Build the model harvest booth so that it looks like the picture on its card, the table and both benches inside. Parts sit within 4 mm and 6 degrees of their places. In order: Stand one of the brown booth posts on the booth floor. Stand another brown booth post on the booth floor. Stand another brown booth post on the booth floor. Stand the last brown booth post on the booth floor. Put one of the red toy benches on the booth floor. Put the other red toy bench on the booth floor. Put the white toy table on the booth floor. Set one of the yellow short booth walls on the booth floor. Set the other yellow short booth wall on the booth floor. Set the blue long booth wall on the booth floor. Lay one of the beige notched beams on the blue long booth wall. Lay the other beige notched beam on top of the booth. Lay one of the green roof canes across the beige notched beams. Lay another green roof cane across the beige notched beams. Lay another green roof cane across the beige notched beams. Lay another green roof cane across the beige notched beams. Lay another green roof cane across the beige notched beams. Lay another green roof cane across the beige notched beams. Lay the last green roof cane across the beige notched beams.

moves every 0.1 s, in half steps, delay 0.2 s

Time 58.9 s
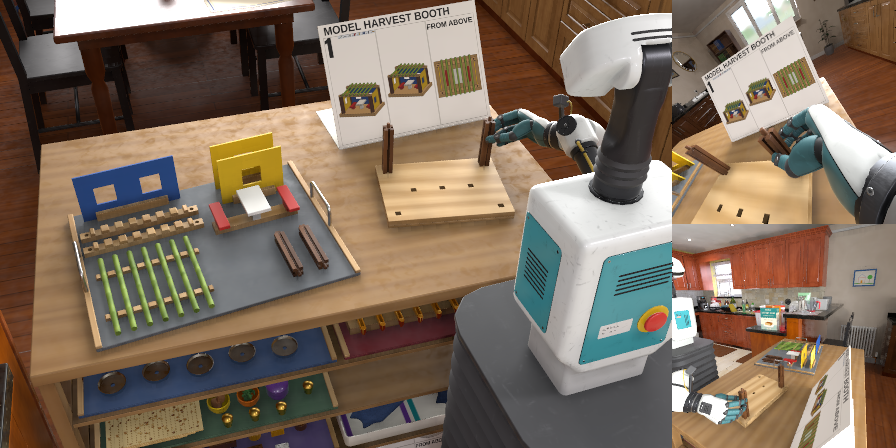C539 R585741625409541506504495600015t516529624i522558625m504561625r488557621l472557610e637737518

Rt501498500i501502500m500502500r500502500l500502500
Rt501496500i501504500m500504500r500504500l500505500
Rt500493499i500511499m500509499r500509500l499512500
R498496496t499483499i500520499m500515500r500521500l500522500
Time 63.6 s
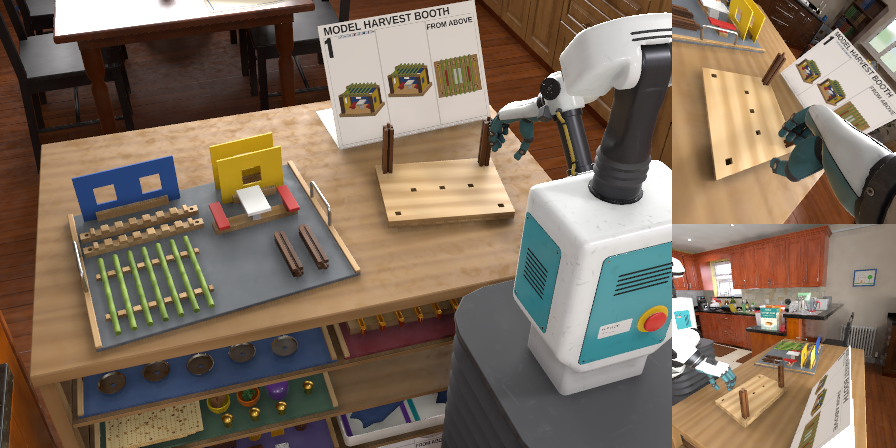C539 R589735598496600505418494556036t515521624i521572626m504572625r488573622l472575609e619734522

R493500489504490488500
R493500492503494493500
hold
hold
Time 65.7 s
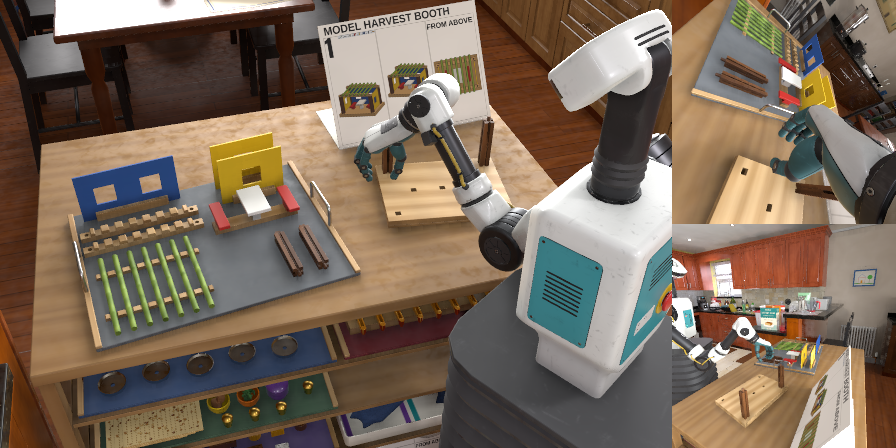C539 R512736575499599510400500498036t515521624i521572626m504572625r488573622l472575609e572734523

B500500566
B500500561
B500500554
B500500546
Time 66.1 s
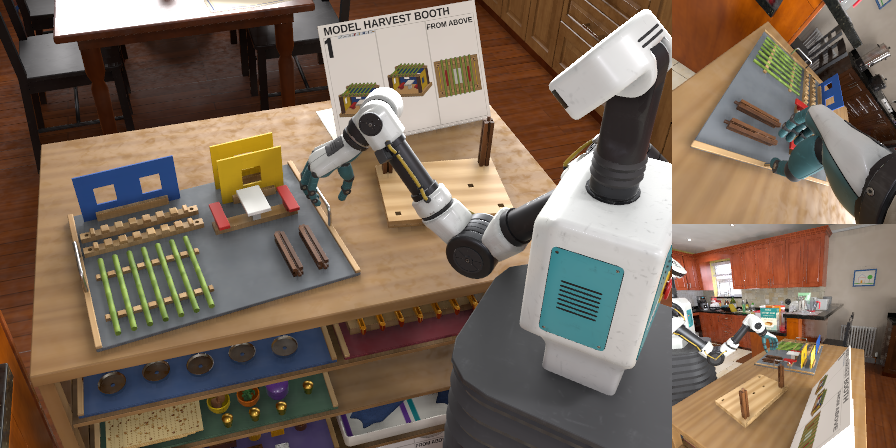C539 R485735554497599510403500474036t515521624i521572626m504572625r488573622l472575609e557734518

B500500537
B500500527
B500500516
B500500507
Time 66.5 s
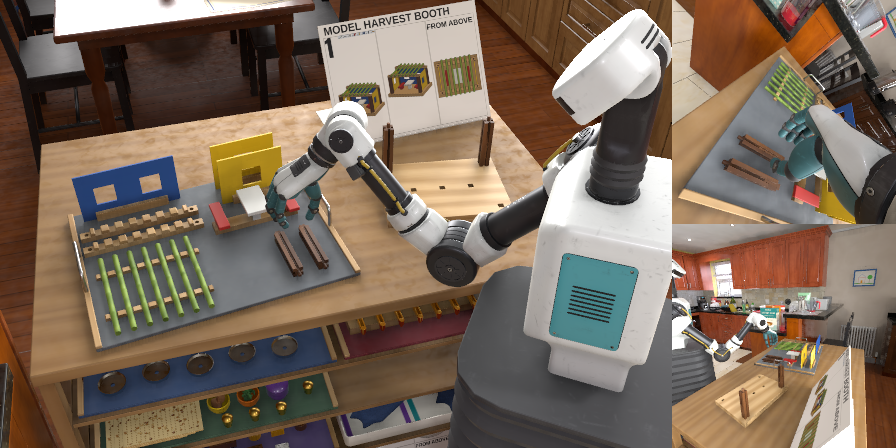C539 R474736541496599509407500463036t515521624i521572626m504572625r488573622l472575609e550734514

hold
hold
R500504500
R500512503
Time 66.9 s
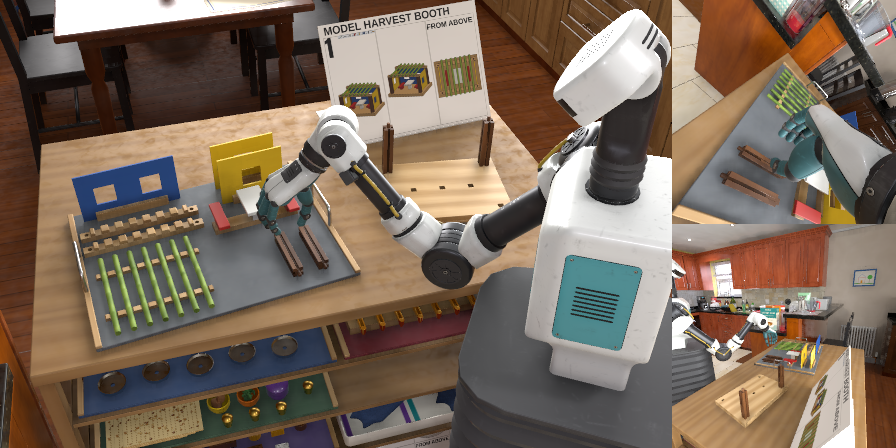C539 R472735539496599509408499462036t515521624i521572626m504572625r488573622l472575609e549734513

R502524504
R503536505
R501546506500502500500
R499550507
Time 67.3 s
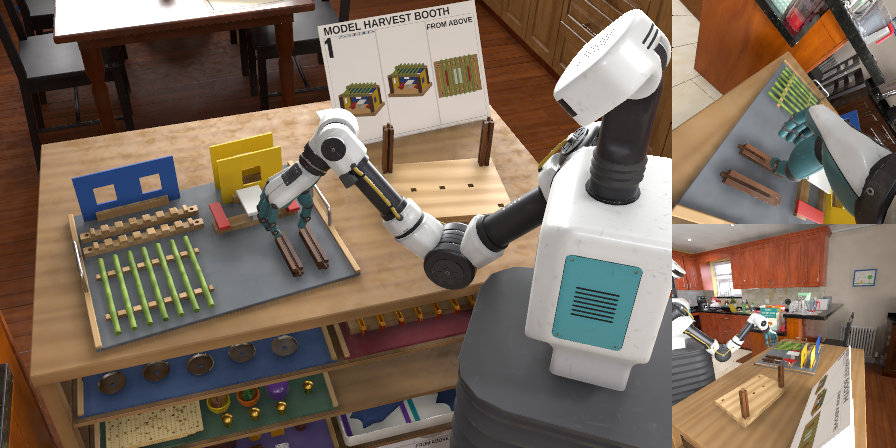C539 R473741541496599509408499462036t515521624i521572626m504572625r488573622l472575609e552736514

R499544504
R502534501
R501522498
R501512498
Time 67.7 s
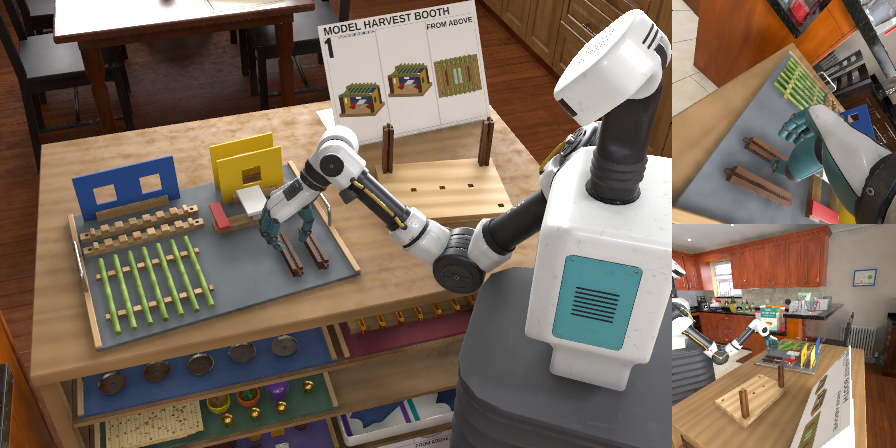C539 R472750542496600509407500463036t515521624i521572626m504572625r488573622l472575609e556739514

hold
hold
hold
R501498496
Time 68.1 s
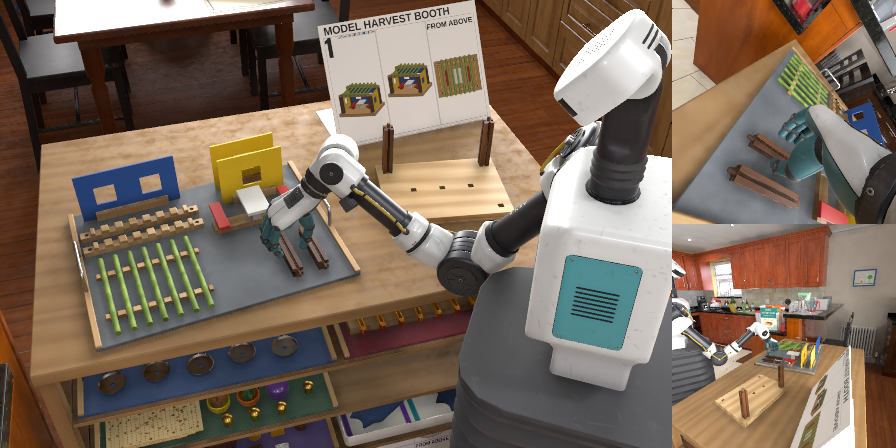C539 R472753543496599509407500463036t515521624i521572626m504572625r488573622l472575609e556739513

R501500496
R502504497
R502506497503500500500
R501508498
R501508498
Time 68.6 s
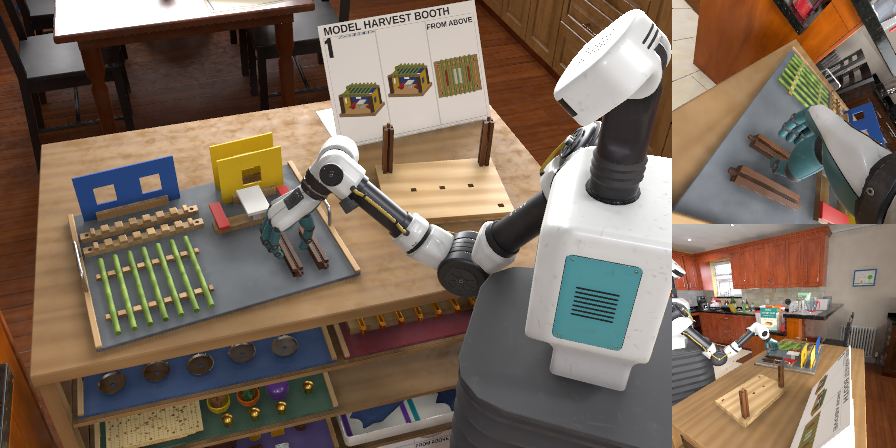C539 R473754542496599510407500463036t515521624i521572626m504572625r488573622l472575609e557740513

R501508498
R502508497
R502508497
R502506497
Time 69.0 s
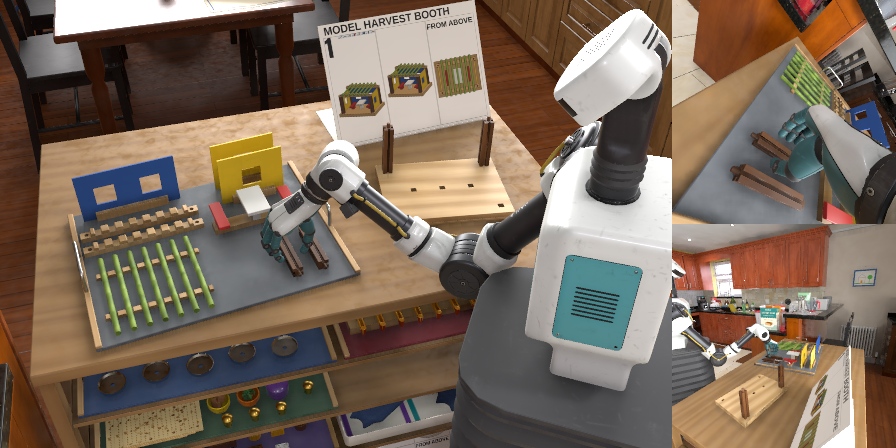C539 R473757542496599510407500463036t515521624i521572626m504572625r488573622l472575609e558740512

R501506496
R500508497
R500508500
R500506500
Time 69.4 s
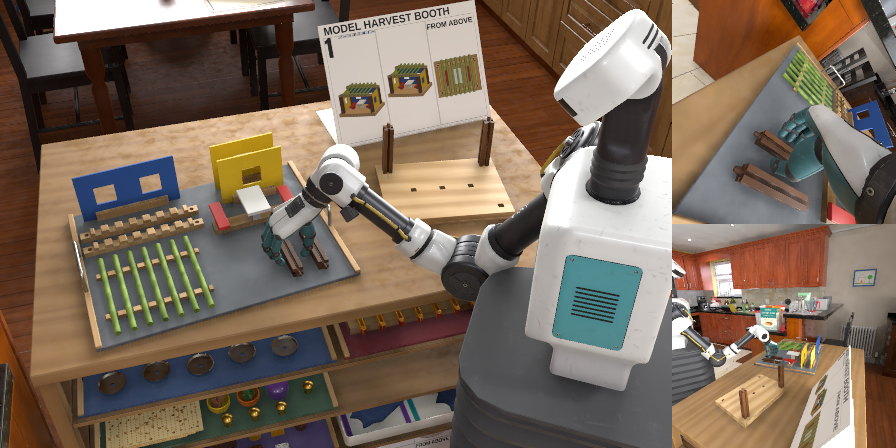C539 R473759542496599510407500463036t515521624i521572626m504572625r488573622l472575609e558741512

R501502498
hold
hold
hold
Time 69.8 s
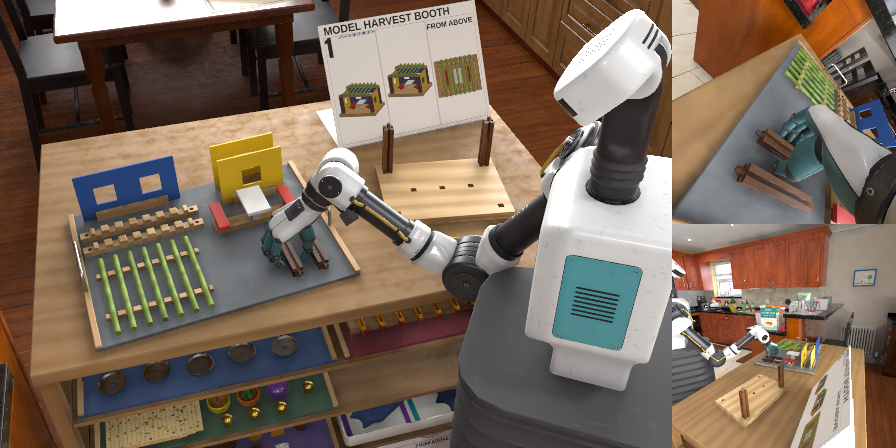C539 R473761542496599510407500463036t515521624i521572626m504572625r488573622l472575609e559741512

hold
Rt500505500i500493500m500495500r500495500l500494500
hold
Ri500493499m500495500r500495500l500494500
Rt500504500i500493499m500495500r500495500l501495500
Rt500504500i500494500m500495500r500495500l501495500
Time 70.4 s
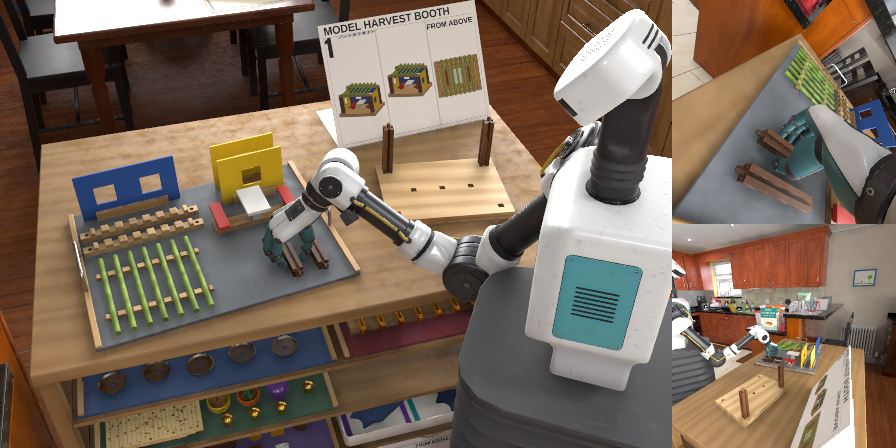C539 R473761542496599510407500463025t515526624i521565625m504567625r488568622l472569609e559741512

Rt500504500m500495500r500495500l500495500
Rt500499500i500501500m500494500r500495500l500495500
Rm500494500r500495500l500495500
Rt500508498i500494498m500499499r500493500l500494500
